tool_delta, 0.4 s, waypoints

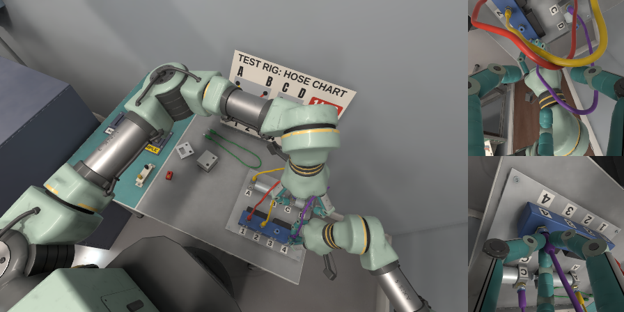R 252 682 83, -27 96 9, -88 -28 38, 7, tips 0 -9 145, 11 6 146, -12 6 146. L 205 470 146, 31 94 -13, 38 0 92, 64, tips 0 40 144, 34 -20 144, -35 -20 143. Base. Camera 765, 8 88 47, 100 -9 0

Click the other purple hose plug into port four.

R502497512500501500493t500508495i483491490m517491490 L519505422499500500503t500501499i501500500m499499500 B500500500
